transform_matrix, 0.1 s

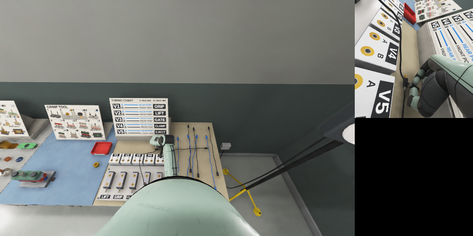R 577 152 18, 18 -11 -98, 46 89 -1, 1, tips 21 41 128, 25 68 130, 8 54 76, -13 51 67. Base. Head 0 49. Camera 108 0 903, 66 0 -75, 0 -100 0
matrix: -0.869 0.462 0.176 0.577 0.450 0.887 -0.108 0.152 -0.206 -0.014 -0.978 0.018; gripper: 0.001; thumb: 0.021 0.041 0.128; index: 0.025 0.068 0.130; middle: 0.008 0.054 0.076; ring: -0.013 0.051 0.067
base: 0.000 0.000 0.000
head: 0.001 0.851

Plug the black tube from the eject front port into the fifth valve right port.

matrix: -0.926 0.326 0.190 0.580 0.316 0.945 -0.080 0.175 -0.206 -0.014 -0.978 0.018; gripper: 0.000; thumb: 0.023 0.048 0.125; index: 0.026 0.062 0.127; ring: -0.013 0.051 0.068
